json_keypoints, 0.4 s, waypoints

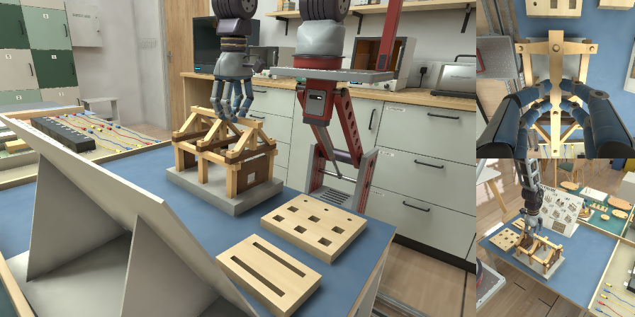R 594 3 206, 0 0 -100, 100 0 0, 7, tips 18 -11 145, 18 12 145, -18 11 145, -18 -12 145. Base. Camera 1093 470 356, -70 -62 -36, -67 74 3
{"arm": {"points": [594.1, 3.5, 325.7, 579.9, 3.2, 205.7, 607.4, 3.2, 205.6], "thumb": [18.1, -11.0, 145.0], "index": [18.4, 12.4, 144.7], "middle": [-18.4, 11.3, 145.5], "ring": [-18.4, -12.3, 144.7]}, "base": [0.0, 0.0, 0.000]}

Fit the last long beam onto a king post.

{"arm": {"points": [594.3, 3.5, 326.0, 579.2, 3.2, 206.0, 608.4, 3.2, 205.9], "thumb": [18.1, -12.1, 145.1], "index": [18.4, 13.6, 144.9], "middle": [-18.4, 12.5, 145.6], "ring": [-18.4, -13.5, 144.8]}, "base": [0.0, -0.3, 0.000]}
